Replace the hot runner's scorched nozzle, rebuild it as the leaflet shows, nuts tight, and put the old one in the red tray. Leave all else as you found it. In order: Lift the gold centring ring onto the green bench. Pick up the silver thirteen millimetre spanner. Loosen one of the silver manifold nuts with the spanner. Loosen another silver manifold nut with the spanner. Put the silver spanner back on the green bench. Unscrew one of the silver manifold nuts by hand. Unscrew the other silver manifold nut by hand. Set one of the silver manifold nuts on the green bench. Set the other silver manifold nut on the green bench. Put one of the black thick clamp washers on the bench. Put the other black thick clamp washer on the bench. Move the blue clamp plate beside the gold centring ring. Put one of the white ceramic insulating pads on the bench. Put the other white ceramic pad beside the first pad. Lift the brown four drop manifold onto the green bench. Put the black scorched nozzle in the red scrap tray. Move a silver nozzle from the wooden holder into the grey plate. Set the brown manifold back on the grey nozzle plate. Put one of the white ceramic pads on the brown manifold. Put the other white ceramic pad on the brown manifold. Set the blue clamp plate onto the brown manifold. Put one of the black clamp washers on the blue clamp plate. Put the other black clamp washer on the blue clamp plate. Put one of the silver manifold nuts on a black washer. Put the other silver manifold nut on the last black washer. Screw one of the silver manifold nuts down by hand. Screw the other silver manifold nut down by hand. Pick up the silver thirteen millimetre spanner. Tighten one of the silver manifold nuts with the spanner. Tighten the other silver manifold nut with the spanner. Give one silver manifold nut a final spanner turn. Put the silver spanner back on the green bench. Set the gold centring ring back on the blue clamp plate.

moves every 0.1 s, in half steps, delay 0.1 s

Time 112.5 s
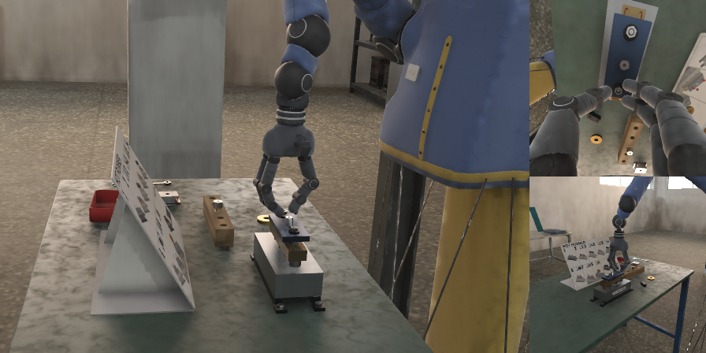C517 R521612576500600500405500468016t500479676i515517678m485518678e519445655

R502498499500588500500
R502498499500602500500
R502500499500602500500
R502498496500604500500e461536515
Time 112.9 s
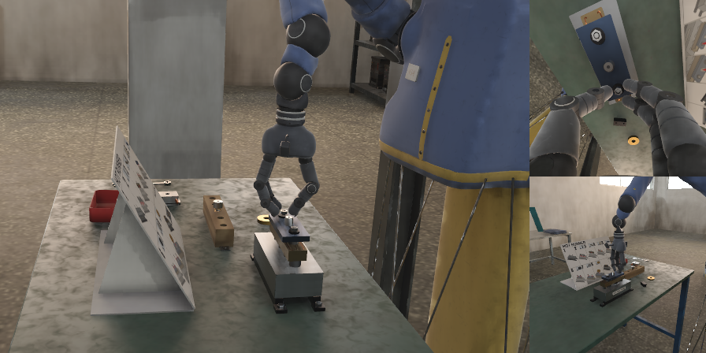C517 R520612576500600500404500529016t500480677i515518678m485518678e512450658

R503498498500604500500
R503498498500602500500
R500498497500604500500e464540512
R500498497500604500500
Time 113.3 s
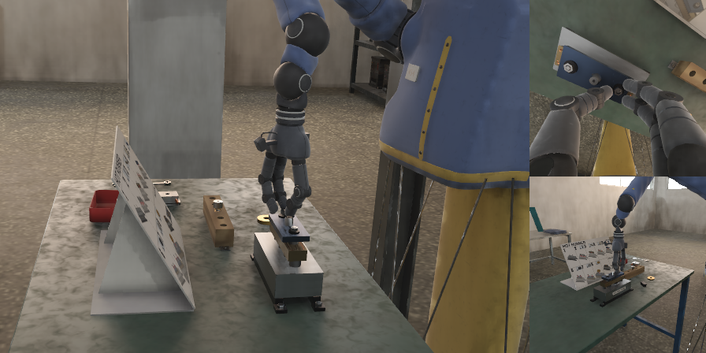C517 R520612575500600500443500582016t500480677i515518678m485518678e503458662

R502498499501602502500
R500500500501602502500e469540509
R500500500500602500500
R502498499500604500500e471540512
